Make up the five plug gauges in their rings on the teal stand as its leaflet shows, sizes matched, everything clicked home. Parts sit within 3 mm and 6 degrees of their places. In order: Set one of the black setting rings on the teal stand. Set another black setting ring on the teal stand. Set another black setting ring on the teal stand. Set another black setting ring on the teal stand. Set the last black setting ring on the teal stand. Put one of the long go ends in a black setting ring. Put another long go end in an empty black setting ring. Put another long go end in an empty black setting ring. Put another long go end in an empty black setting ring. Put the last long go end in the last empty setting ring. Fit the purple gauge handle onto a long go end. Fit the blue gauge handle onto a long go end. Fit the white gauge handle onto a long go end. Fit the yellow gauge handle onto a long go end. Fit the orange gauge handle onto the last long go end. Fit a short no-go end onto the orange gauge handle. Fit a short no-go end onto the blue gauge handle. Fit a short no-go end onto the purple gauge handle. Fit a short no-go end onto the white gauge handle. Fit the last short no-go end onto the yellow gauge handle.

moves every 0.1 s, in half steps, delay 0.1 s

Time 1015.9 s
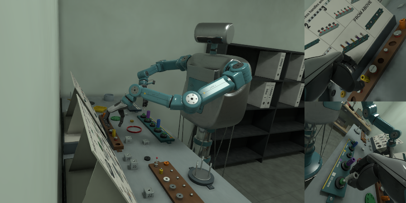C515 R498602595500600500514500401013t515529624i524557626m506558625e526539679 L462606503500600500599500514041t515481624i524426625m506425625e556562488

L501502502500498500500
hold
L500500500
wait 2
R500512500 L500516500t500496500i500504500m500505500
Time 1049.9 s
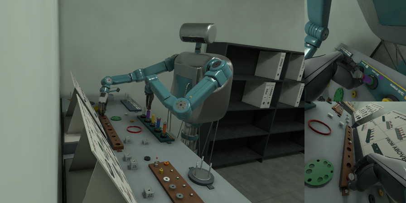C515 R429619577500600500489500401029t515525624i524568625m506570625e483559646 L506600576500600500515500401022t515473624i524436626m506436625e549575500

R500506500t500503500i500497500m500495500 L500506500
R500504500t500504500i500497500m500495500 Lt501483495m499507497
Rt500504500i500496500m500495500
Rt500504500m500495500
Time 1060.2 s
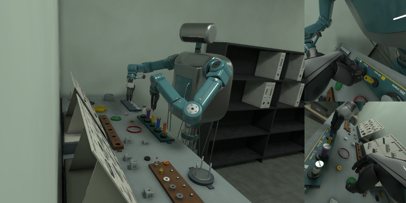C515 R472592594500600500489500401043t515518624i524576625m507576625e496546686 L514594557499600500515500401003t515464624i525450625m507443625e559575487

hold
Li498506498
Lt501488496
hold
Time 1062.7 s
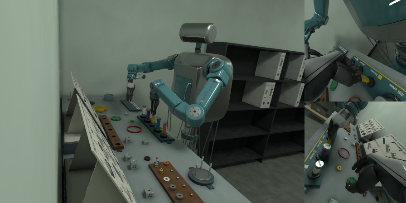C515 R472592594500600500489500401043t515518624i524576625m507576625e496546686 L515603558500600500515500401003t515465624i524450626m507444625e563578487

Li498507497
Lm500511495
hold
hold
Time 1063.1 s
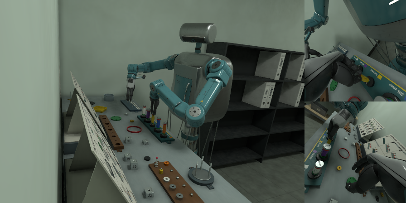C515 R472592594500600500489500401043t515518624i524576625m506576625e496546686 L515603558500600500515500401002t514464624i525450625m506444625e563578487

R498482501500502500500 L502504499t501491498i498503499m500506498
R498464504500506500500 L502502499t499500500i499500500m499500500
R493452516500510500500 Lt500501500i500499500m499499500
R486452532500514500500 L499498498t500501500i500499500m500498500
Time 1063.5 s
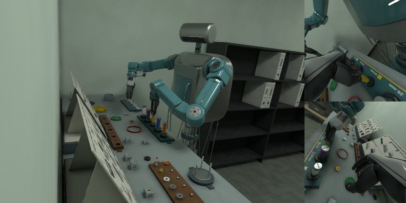C515 R472587594500600500486500401043t515518624i524576625m507576625e496544686 L515603558500600500515500401005t514466625i524449626m506443625e563578487

R477464547500516500500 L499482498t500501500i500498500
R474482553500516500500 L499462498t500502500i500497500m500498500
R479494546 L499448491500496500500t501508499i500487500m500492499
R485498533500504500500 L501442478500490500500t501513500i501482500m500486500
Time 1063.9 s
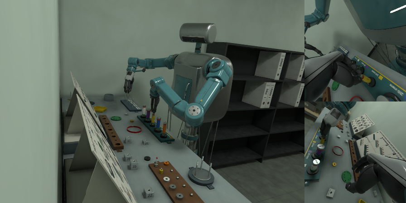C515 R467581604500600500475500403043t515518624i524576625m506576625e500538692 L515597557500600500515500401010t514468625i524447625m506440625e562577487

R490500515 L499446463500482500500t501513500i500484500m500487500
L500452453500474500500t500507500i499489500m500493500
L499460440500468500500t500502500
L500468430500464500500
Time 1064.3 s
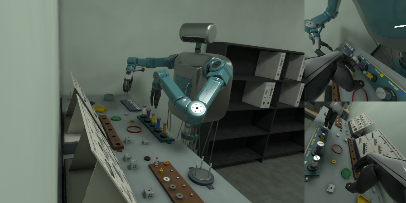C515 R466581607500600500474500403043t515518624i524576625m506576625e502536695 L515586549500600500530500405038t515480624i524428626m506426625e562573481

L501476425500464500500
L500482423500464500500
L499488421499462498500
L501494420499462498500
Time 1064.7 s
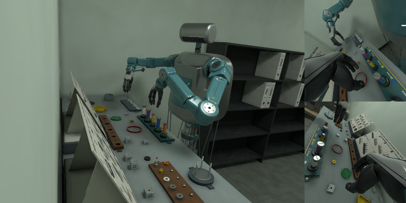C515 R466581607500600500474500403043t515518624i524576625m506576625e502536695 L515581532500600500555500417039t515480624i524427626m506426625e572569472

L501496420500464500500
L501498420500464500500
L498500419500462500500
L498502419498464501500
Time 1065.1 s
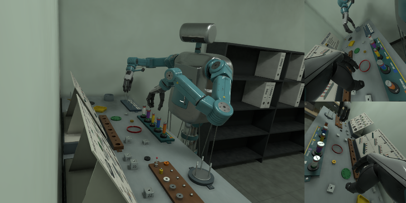C515 R466581607500600500474500403043t515518624i524576625m506576625e502536695 L515580515500600501576500435039t515480624i524427626m506426625e584565465

L501500420498470501500
L501500425500476500500
L500500442499486498500
L499500463
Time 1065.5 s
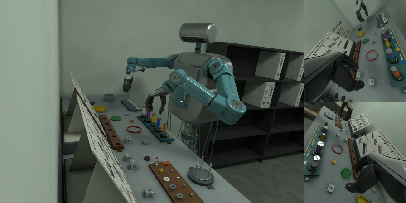C515 R466581607500600500474500403043t515518624i524576625m506576625e502536695 L515580499500600501588500452039t515480624i524427626m506426625e595560461

L499500482
hold
hold
hold
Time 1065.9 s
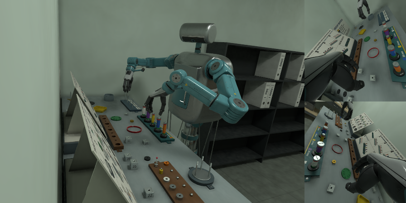C515 R466581607500600500474500403043t515518624i524576625m506576625e502536695 L515580495500600500588500453039t515480624i524427626m506426625e597559460

hold
hold
hold
hold
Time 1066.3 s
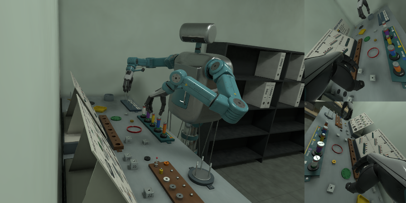C515 R466581607500600500474500403043t515518624i524576625m506576625e502536695 L515580495500600500588500453039t515480624i524427626m506426625e597559460

hold
hold
hold
hold
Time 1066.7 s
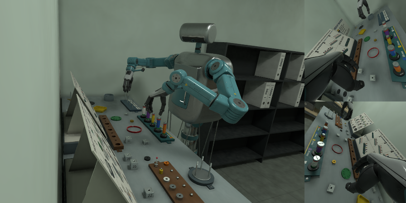C515 R466581607500600500474500403043t515518624i524576625m506576625e502536695 L515580495500600500588500453039t515480624i524427626m506426625e597559460

done
